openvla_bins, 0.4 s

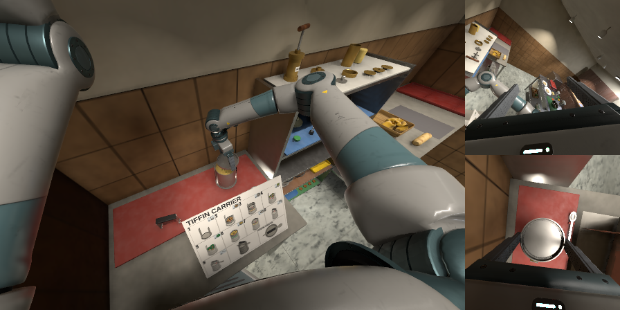R -25 25 796, 16 60 79, 47 65 -59, 113. L 10 -285 8, 97 15 20, 21 -7 -98, 128. Head -15 48. Camera 806, 0 -67 -75

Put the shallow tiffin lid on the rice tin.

123 130 129 128 128 128 206 128 128 128 128 128 128 255 128 128
